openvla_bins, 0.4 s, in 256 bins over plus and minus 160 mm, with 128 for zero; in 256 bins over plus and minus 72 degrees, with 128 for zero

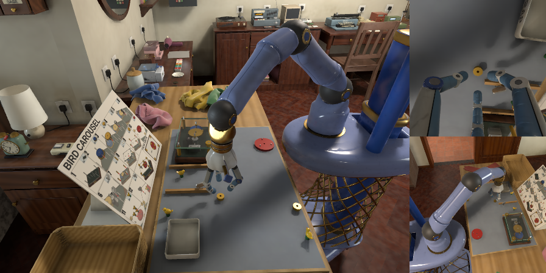R 50 150 771, 2 81 58, -93 -20 32, 42, tips 0 -29 146, 25 15 147, -25 14 147. Base. Camera 648, -3 -81 -58

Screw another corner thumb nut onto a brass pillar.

128 130 129 129 128 128 76 128 128 128 128 128 128 128 128 128 128 128 128
